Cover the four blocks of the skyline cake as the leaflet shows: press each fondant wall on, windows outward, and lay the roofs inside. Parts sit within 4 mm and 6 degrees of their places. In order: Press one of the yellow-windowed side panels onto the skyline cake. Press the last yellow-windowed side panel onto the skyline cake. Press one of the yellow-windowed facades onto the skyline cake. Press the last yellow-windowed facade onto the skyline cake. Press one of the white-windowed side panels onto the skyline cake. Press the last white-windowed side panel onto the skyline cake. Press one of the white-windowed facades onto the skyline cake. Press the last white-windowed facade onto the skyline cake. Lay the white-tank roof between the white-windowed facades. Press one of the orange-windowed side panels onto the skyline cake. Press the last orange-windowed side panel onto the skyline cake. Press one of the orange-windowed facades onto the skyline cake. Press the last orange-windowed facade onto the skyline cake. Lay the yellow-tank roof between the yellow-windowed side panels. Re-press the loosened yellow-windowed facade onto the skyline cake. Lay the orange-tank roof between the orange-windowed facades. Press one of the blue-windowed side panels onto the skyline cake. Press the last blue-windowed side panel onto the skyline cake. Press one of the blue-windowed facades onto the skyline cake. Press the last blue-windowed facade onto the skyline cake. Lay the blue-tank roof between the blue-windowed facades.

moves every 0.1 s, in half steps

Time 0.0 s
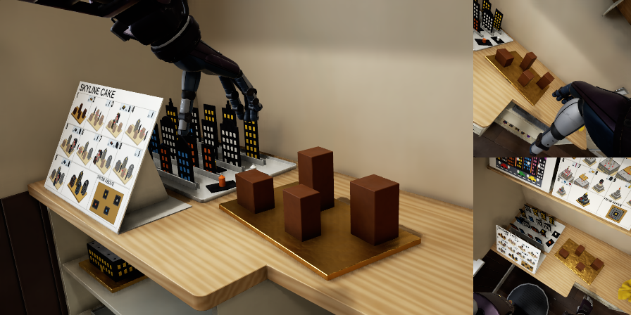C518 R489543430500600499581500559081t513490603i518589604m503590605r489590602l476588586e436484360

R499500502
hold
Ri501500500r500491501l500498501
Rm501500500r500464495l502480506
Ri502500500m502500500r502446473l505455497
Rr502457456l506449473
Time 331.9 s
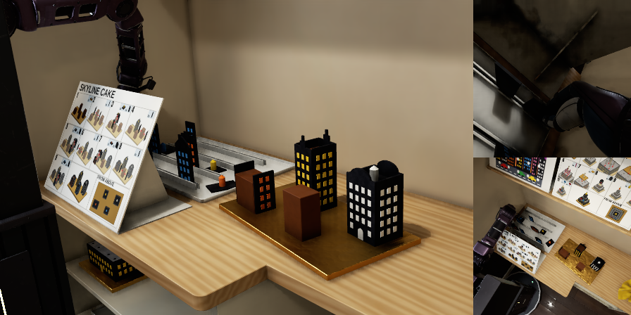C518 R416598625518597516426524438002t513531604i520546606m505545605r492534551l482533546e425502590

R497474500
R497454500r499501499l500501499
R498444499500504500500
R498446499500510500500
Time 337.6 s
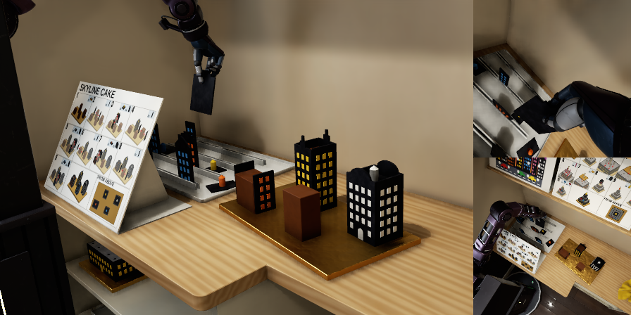C518 R475556592485597482568523569001t513531604i520545606m505545606r491535550l482534545e429459561

B464503449
B458504440
B456504437
B459504441
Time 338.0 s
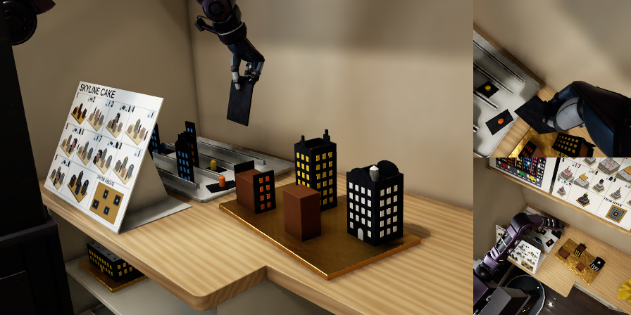C518 R501556555482597486579523557001t513531604i520545606m505545606r491535550l482534545e449459534

B467503451
B478502468
B490501485
hold
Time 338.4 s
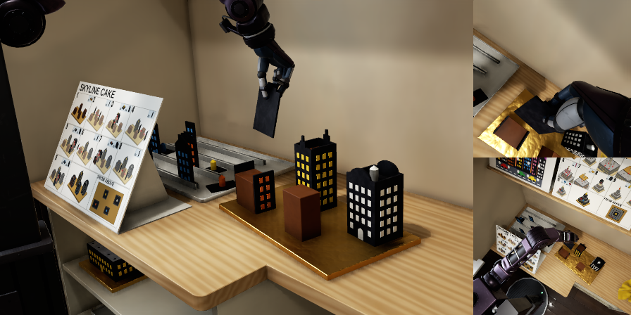C518 R513556531480597488584523549001t513531604i520545606m505545606r491535550l482534545e458459516

hold
hold
hold
hold
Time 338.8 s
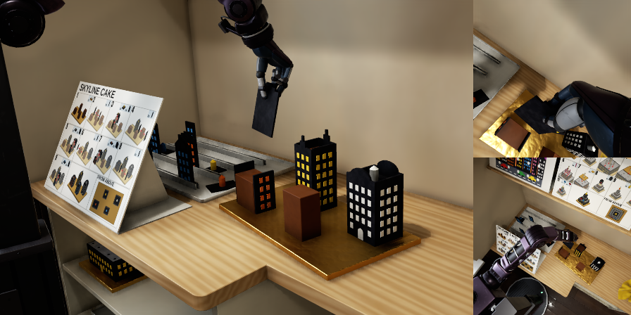C518 R512556533481597487584523549001t513531604i520545606m505545606r491535550l482534545e458459516

hold
hold
hold
hold
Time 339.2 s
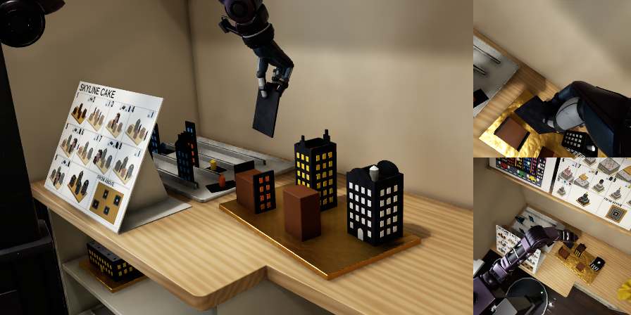C518 R512556533481597487584523549001t513531604i520545606m505545606r491535550l482534545e458459516

hold
hold
hold
hold
hold
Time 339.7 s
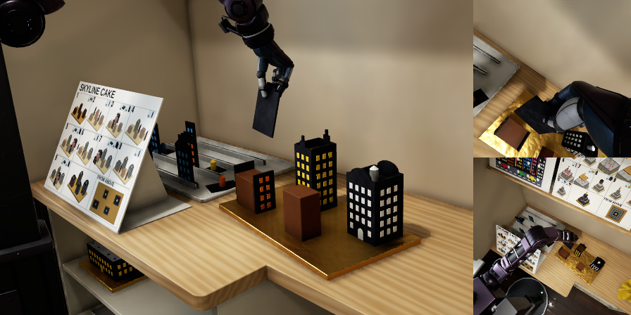C518 R512556532481597487584523549001t513531604i520545606m505545606r491535550l482534545e458459516

R499524502496496498500
R500552504495494496500
R501578507495492496500
R500588504495494496500
